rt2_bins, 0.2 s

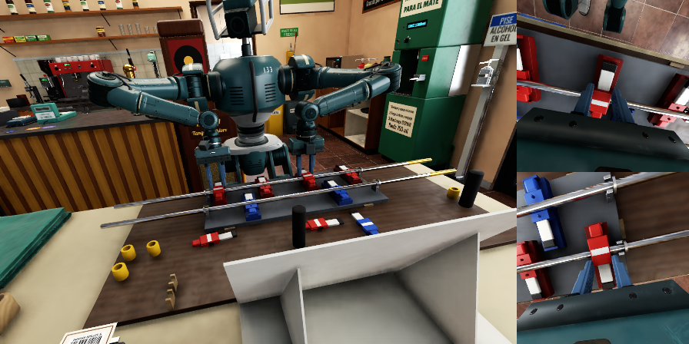R 329 -176 72, 29 0 -96, 0 -100 0, 33. L 330 133 71, 1 -1 -100, 0 100 -1, 33. Base. Camera 1054 -136 438, -90 13 -43, 17 98 -7

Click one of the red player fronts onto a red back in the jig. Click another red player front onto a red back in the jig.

0 128 128 130 128 128 128 253 128 128 131 128 128 128 253 128 128 128
